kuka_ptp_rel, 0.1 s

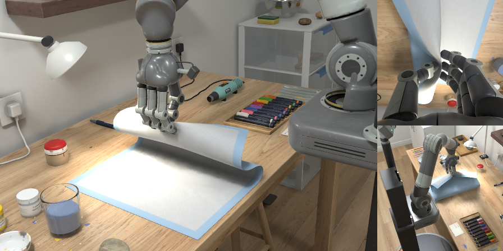R joints -8 17 36 114 -29 62 -56, 421 291 909, -1 -1 -100, 1 100 -1, 2, tips 0 -15 176, 30 9 178, 0 10 179, -30 8 177. Torso joints 647. Camera -237 1092 1344, 54 -74 -40, -82 -58 -4

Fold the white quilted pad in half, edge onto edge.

PTP_REL {A1 -2.36, A2 2.83, A3 -0.67, A4 -0.94, A5 -1.58, A6 -1.60, A7 3.34}
GRIP(0.0)
